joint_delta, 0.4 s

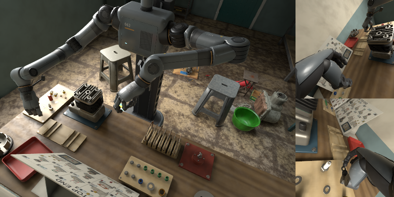R joints 25 41 -11 77 70 -70 -46, 625 -336 24, 0 0 -100, 64 77 0, 3, tips 17 32 107, 25 59 109, 6 44 65, -13 42 58. L joints 76 91 -76 138 72 -47 40, 505 144 243, 0 0 -100, -83 57 0, 47, tips 17 -15 124, 26 -78 125, 6 -78 125, -13 -40 66. Torso joints 685. Base. Camera 946 400 832, -65 -24 -72, -43 90 9

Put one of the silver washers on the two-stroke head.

R484538527667496426633498t501509496i499491495m500501499r500500498 L500500500499500500500501t500500500i500499500m500500500r500500499 B500500500
